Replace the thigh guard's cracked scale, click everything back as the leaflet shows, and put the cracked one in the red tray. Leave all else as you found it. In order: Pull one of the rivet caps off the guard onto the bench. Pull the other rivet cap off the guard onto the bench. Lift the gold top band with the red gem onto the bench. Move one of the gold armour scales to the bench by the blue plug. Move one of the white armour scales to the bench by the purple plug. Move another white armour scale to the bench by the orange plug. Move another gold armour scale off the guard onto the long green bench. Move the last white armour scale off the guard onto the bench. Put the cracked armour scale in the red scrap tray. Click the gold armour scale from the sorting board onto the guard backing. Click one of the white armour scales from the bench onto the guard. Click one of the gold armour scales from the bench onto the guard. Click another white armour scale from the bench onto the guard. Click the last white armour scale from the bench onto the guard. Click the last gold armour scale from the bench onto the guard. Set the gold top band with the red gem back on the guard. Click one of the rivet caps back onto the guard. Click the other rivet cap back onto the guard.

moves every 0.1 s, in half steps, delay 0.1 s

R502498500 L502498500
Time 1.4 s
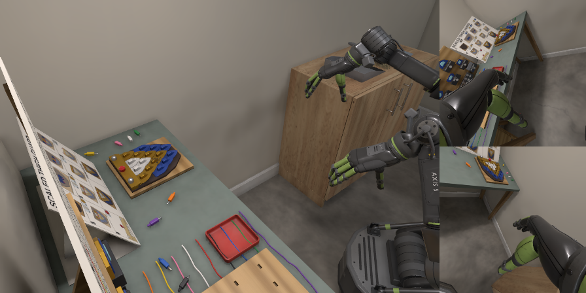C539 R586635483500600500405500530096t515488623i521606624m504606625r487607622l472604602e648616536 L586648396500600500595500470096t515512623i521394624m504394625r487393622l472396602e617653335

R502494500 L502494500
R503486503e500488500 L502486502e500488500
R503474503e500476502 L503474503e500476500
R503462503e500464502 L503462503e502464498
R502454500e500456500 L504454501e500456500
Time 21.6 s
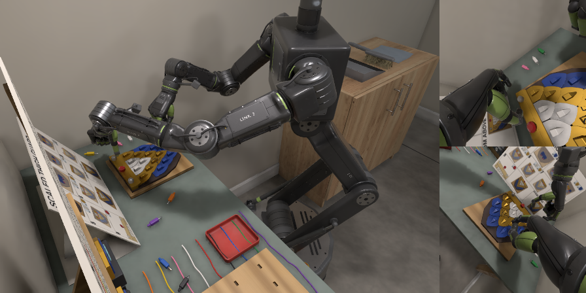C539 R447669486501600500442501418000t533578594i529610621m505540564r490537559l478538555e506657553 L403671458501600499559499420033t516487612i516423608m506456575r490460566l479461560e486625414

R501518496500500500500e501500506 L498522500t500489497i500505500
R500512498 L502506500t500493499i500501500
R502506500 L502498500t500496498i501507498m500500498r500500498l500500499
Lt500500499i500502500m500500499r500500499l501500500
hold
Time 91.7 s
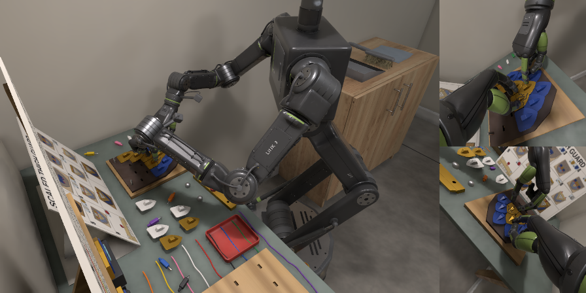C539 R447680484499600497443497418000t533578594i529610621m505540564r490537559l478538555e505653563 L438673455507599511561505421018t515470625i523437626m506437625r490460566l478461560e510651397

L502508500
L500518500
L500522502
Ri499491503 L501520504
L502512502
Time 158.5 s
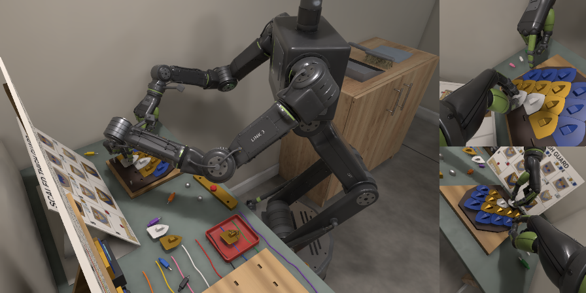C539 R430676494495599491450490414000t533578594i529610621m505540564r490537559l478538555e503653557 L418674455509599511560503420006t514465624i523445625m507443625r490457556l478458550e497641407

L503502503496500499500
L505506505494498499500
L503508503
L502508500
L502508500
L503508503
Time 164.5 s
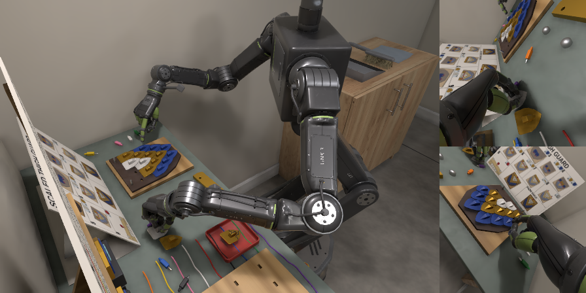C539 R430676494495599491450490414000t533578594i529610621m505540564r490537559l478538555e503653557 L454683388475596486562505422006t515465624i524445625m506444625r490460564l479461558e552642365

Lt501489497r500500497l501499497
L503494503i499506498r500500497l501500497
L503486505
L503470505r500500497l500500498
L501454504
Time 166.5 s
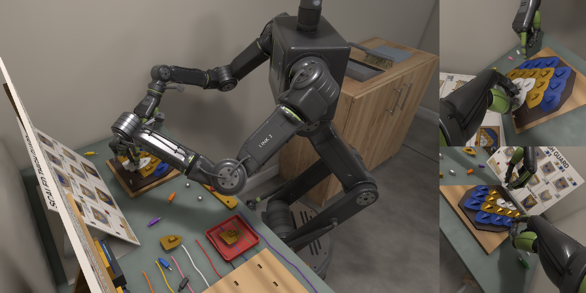C539 R430676494495599491450490414000t533578594i529610621m505540564r490537559l478538555e503653557 L426669445509600503560497420005t515465624i524445625m507444625r490458556l478458551e501641397

L497532512
L501522504
L502508500
hold
hold
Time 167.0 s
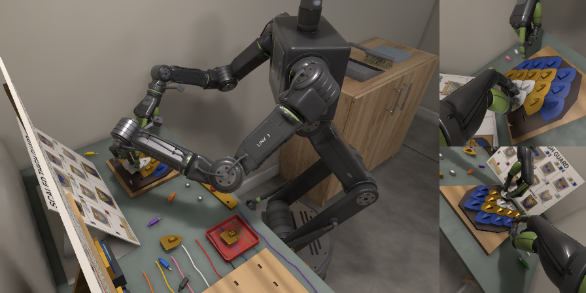C539 R430676494495599491450490414000t533578594i529610621m505540564r490537559l478538555e503653557 L426674446509600503560497420005t515465624i524445625m507444625r490458556l478458551e501643399

hold
L500502498506510501500
L500506498510518500500
L500506500508514500500
L502504500
L502504500
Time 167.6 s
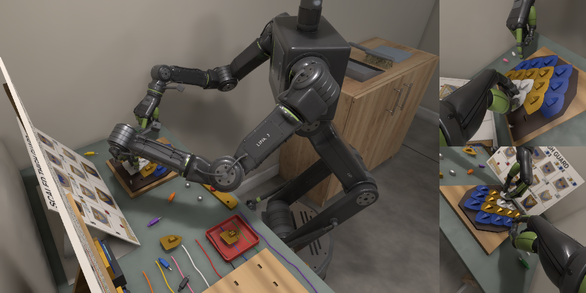C539 R430676494495599491450490414000t533578594i529610621m505540564r490537559l478538555e503653557 L425675446510599508553501415005t515465624i524445625m507444625r490458556l478458551e501643400

L502506500
L502506500
L502508500
L502512500
L502516500
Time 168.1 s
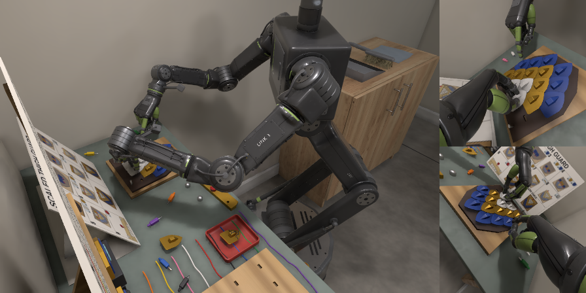C539 R430676494495599491450490414000t533578594i529610621m505540564r490537559l478538555e503653557 L425676446509599508553502415005t516465624i524445625m507444624r490458556l478458551e501643400

hold
Lt498489496m499503499r500499499
hold
hold
L503502497
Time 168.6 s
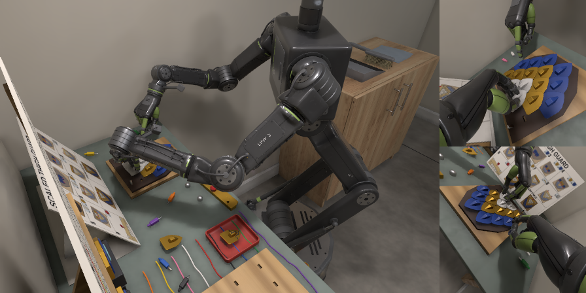C539 R430676494495599491450490414000t533578594i529610621m505540564r490537559l478538555e503653557 L425677446509599508552502415005t517465624i524445625m506445624r490457556l478458551e501643400

L503494497
L502488498
L502484500
L504484501500500500500
L504490501
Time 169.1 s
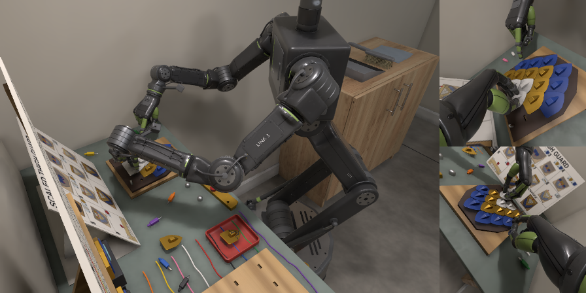C539 R430676494495599491450490414000t533578594i529610621m505540564r490537559l478538555e503653557 L425675446510599508553501415005t515465623i524445625m506444625r490457556l478458551e501642400

L502494500
L502496500
hold
hold
hold
L502498500507492497500
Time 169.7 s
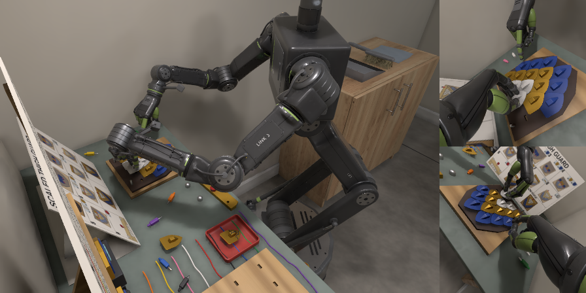C539 R430676494495599491450490414000t533578594i529610621m505540564r490537559l478538555e503653557 L425674446510599508553501415005t515465623i524445625m506443625r490457556l478458551e501642400

L502500498512488494500
L502504498509490496500
L502504500
L502504500
L502506500
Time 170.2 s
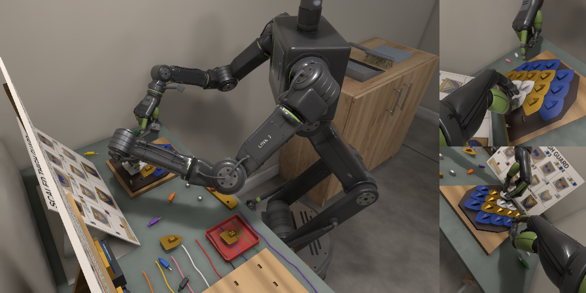C539 R430676494495599491450490414000t533578594i529610621m505540564r490537559l478538555e503653557 L425675446512598514558505419005t515465623i524445625m506443625r490457556l478458551e502644399

L504508501
L504506501
L503506503
L503508503
L502506500
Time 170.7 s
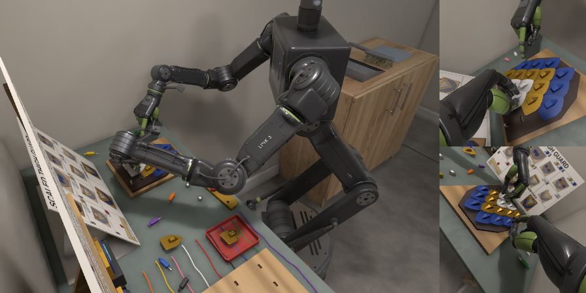C539 R430676494495599491450490414000t533578594i529610621m505540564r490537559l478538555e503653557 L426678446512598514558505419005t514465623i524445625m506443625r490457556l478458551e503645400

hold
hold
L502498500t501492498i499504499
Lt500497500i500501500m500501500
L502496500t500501500i500499500m500499500
L502492502t500503500i500497500m500497500
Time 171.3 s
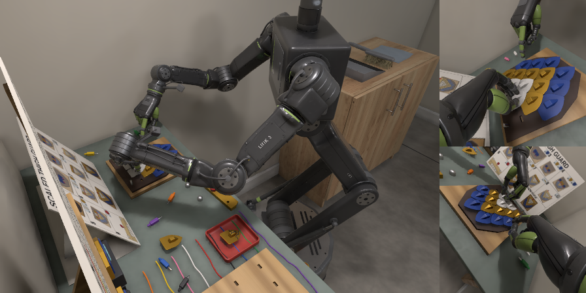C539 R430676494495599491450490414000t533578594i529610621m505540564r490537559l478538555e503653557 L426678446512598514558505419007t514465624i524445626m506443625r490457556l478458551e503645400

L503476503t500505500i500495500m500495500
L507460497t500506500i500492500m500494500r500502504l501502502
L519456471497500505500t500503500r500501504l500501503
L533462444493502511500r500502507l501502506
L547478427491502512500l500501503
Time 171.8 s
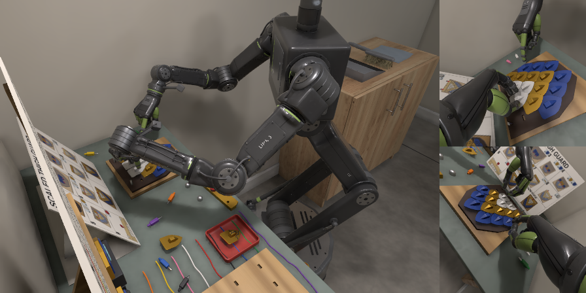C539 R430676494495599491450490414000t533578594i529610621m505540564r490537559l478538555e503653557 L428670442509599512558505419020t514471624i524436626m506436625r490459559l478459553e506644393

L555492420491500512500t501500501r500500504l501502503
L553498418491500512500r500500502l500501503
L551498417491500512500r500500502
L551498417491502514500r500500502
L553498418489502514500r500500502
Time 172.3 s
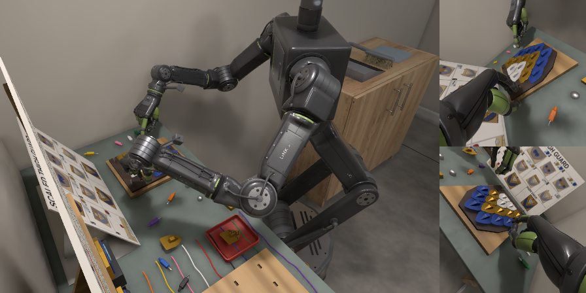C539 R430676494495599491450490414000t533578594i529610621m505540564r490537559l478538555e503653557 L441669419496600504557505418020t515471625i524436626m506436625r490459565l479461559e525644375

L555498420489500514500
L555498420491500512500e580484454
L555498420491500512500e581480461
L552496422491502514500e580474465
L551498421489502514500e580474471
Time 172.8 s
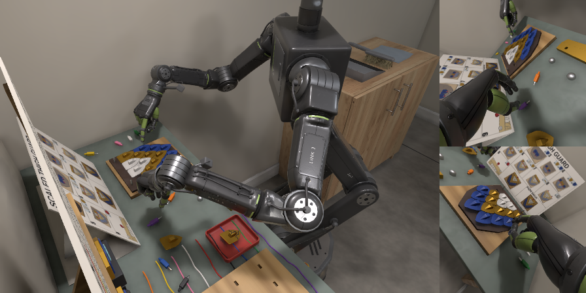C539 R430676494495599491450490414000t533578594i529610621m505540564r490537559l478538555e503653557 L457669394481598494556506417020t515471625i524436626m506436625r490459566l478461559e548638363

L547506429489500512500
L537520447492500508500
L526532465
L514536485
L507532497500500500500
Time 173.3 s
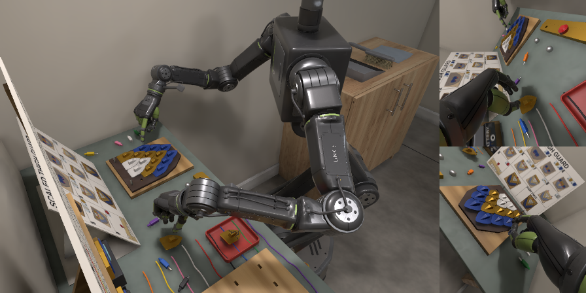C539 R430676494495599491450490414000t533578594i529610621m505540564r490537559l478538555e503654557 L465675380474596489555505417020t515471625i524436626m506436625r490459566l478461559e561638362

L502520500
hold
L502500502
hold
hold
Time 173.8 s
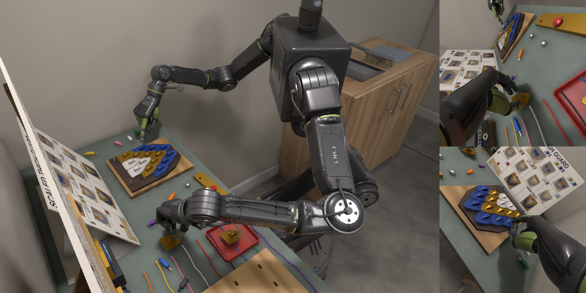C539 R430676494495599491450490414000t533578594i529610621m505540564r490537559l478538555e503654557 L465678380474596489555505417020t515471625i524436626m506436625r490459566l478461559e562639363

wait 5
L502504500500498502500
L502510498
L500512498
L498510500
L498510500
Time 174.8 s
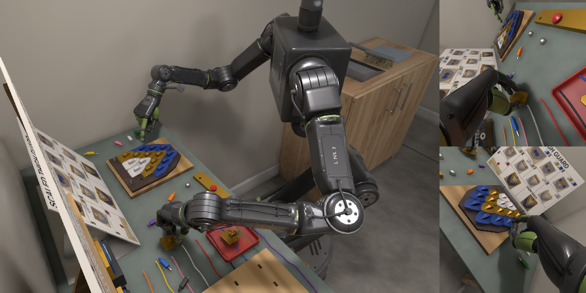C539 R430676494495599491450490414000t533578594i529610621m505540564r490537559l478538555e503654557 L464681380474596488556505417020t515471625i524436626m506436625r490459566l478461559e562641364

L498508498
L500504500
L502502502
hold
hold
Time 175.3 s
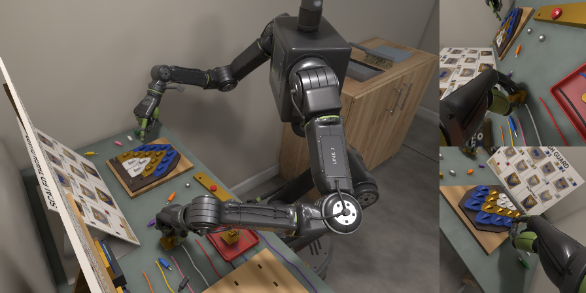C539 R430676494495599491450490414000t533578594i529610621m505540564r490537559l478538555e503654557 L464683379474596488556505417020t515471625i524436626m506436625r490459566l478461559e562641364

hold
L500496500
Lt500494500i500506500m501505500
hold
Lt500494500i500506500m500505500
Lt500494500i500506500m500505500
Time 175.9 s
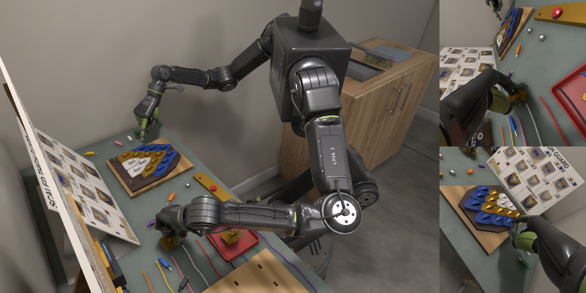C539 R430676494495599491450490414000t533578594i529610621m505540564r490537559l478538555e503654557 L464683379474596488556505417011t515466625i524441626m507440625r490459566l478461559e561641364

Lt500494500i500506500m500505500
Lt500499500m500501500
L502498500t500494497i499503498m500502498r500500499
Lt501489495i498504497m499504497r500500497l500499498
Lt502484494i498504497m499506497l501499497
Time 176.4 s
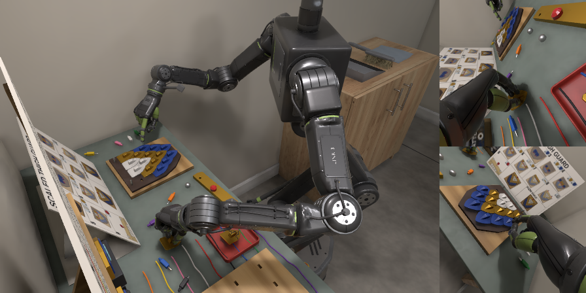C539 R430676494495599491450490414000t533578594i529610621m505540564r490537559l478538555e503654557 L464683379474596488556505417007t515465625i524444626m507442625r490459566l478461559e562641364

Lt502486496i499505498r500500497
Li499507498r500500497l501499498
Ll500500498
Lt501488496r500500497l500500498
hold
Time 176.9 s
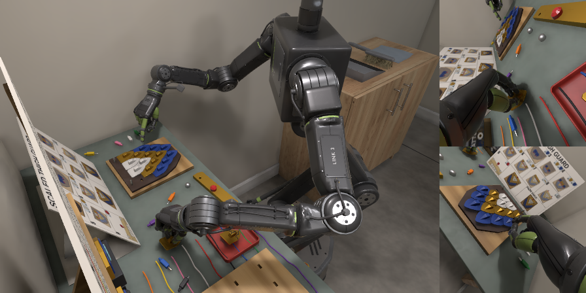C539 R430676494495599491450490414000t533578594i529610621m505540564r490537559l478538555e503654557 L464683379474596488556505417005t515463624i524443626m506442625r490459561l479460555e562641364

L504492501r500500497l500499498
L506486501
L505470503498500500500
L503452505r499499498l500499498
L496434509
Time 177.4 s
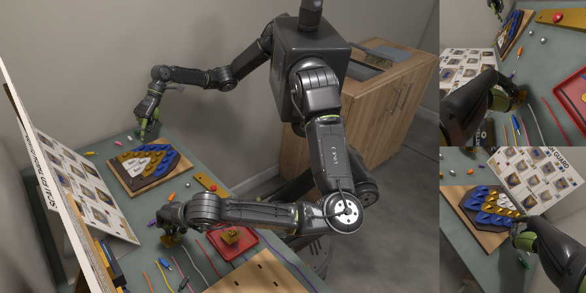C539 R430676494495599491450490414000t533578594i529610621m505540564r490537559l478538555e503654557 L464677379474596487556504417005t515463624i524444626m506442625r490459558l479459552e562639362

L486430524502500498500
L472450553506500493500r500499499
L460478579509500486500
L450492587510500484500m500507497r500498499
L445498588510500484500
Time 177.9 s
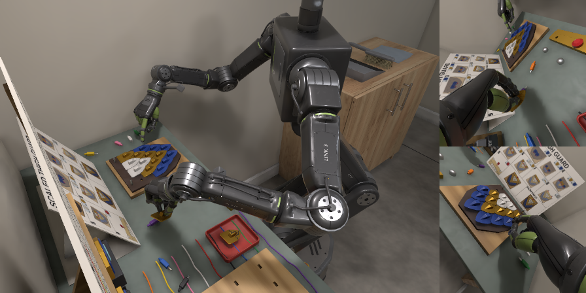C539 R430676494495599491450490414000t533578594i529610621m505540564r490537559l478538555e503654557 L456667394483598493556504417002t516461624i524446625m506442625r490458556l478458551e546636362

L445498588509500486500
L447496589511500488500
L451496591511500486500t499490496i499503499
L453496592509500486500
L454498588509498488500
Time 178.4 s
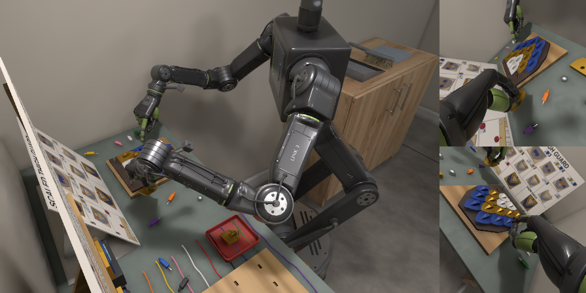C539 R430676494495599491450490414000t533578594i529610621m505540564r490537559l478538555e503654557 L440667421499600503557503418002t516461624i524446625m506442625r490457556l478458551e522642376

L454500584509498488500
L461508571509500488500
L471516555506500491500
L484524533503500497500t498491497
L497528514
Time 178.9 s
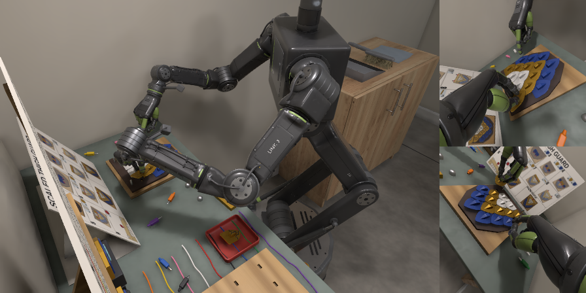C539 R430676494495599491450490414000t533578594i529610621m505540564r490537559l478538555e503654557 L432671436507599509557503418001t516461624i524446625m506442625r490457556l478458551e509644389

L503520503
hold
L502498502
hold
hold
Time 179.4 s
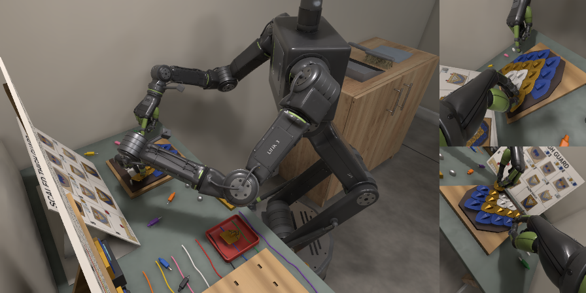C539 R430676494495599491450490414000t533578594i529610621m505540564r490537559l478538555e503654557 L432674436507599509557503418002t516461624i523447625m506442625r490457556l478458551e509645389

hold
L502498498506504501500
L502498498510508502500
L502498498514510503500t497491497m500507497
L504498499516512502500
L504500499516512502500
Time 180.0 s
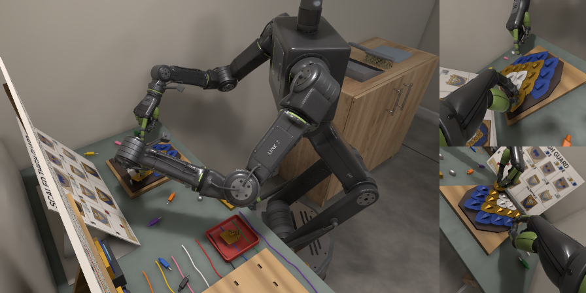C539 R430676494495599491450490414000t533578594i529610621m505540564r490537559l478538555e503654557 L432674436506598517552511415000t515459623i523448624m506443625r490457556l478458551e510646389

L502498498516512502500t503492497i499502499m500506497
L503498497518512502500
L503498497518512504500t504493498i500502499
L502500498516512504500t502493498
L502500498516512502500
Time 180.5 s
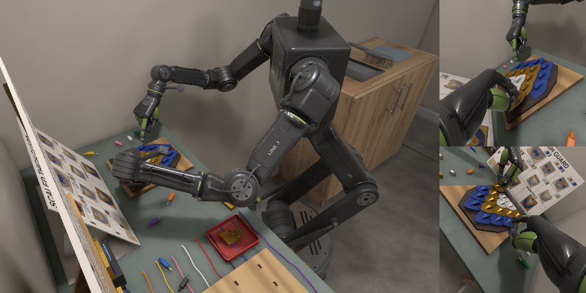C539 R430676494495599491450490414000t533578594i529610621m505540564r490537559l478538555e503654557 L433674436507595531542526413000t515457623i523448624m507442626r490457556l478458551e509646391

L502498498514512501500
L502498500510510502500
L502498500506504501500
hold
hold
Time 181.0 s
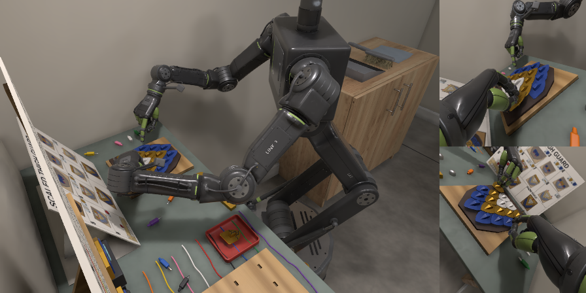C539 R430676494495599491450490414000t533578594i529610621m505540564r490537559l478538555e503654557 L433674436509591540535535413000t515457623i523448624m507442626r490457556l478458551e508646393

hold
L502498502
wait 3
L501500504
L498502508
L499504506
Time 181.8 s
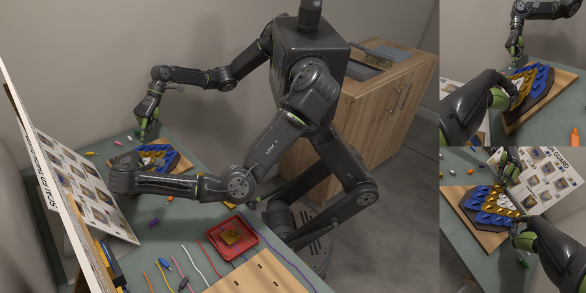C539 R430676494495599491450490414000t533578594i529610621m505540564r490537559l478538555e503654557 L432675436509591540535535413000t515457623i523448624m507442626r490457556l478458551e507646394

L502504502
Lm499506497
hold
L502500502t500497499i499499500m500503498r500501502l500501501
Lt500505500i500494501m500499499r500501503l500501503
